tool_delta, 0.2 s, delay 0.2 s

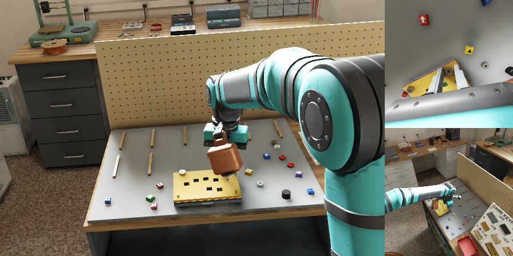R 53 625 896, -1 100 0, 97 1 -25, 26. Base. Camera 1412, -3 49 87, 100 6 0

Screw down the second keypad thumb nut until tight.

R500500500500500470494 B500500500
